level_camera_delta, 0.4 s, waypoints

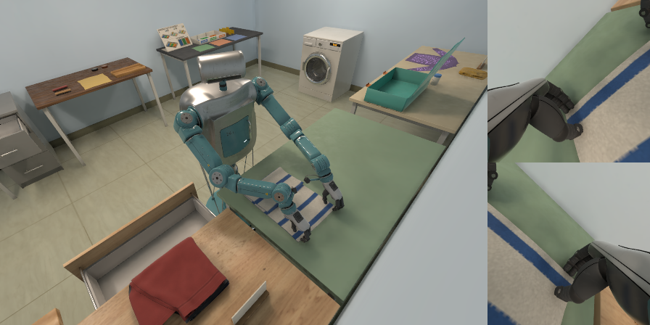R 183 928 547, 0 100 0, 64 0 -77, 33, tips 15 23 124, 21 71 125, 4 70 125. L 358 929 694, 0 100 0, -65 0 76, 34, tips 15 -22 124, 21 -71 125, 5 -71 125. Base. Camera 1745, -4 67 74, 100 7 0

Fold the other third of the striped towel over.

R496505504500500500488t500507500i500494500m500493500 L496504505500500500489t500495500i500507500m499507500
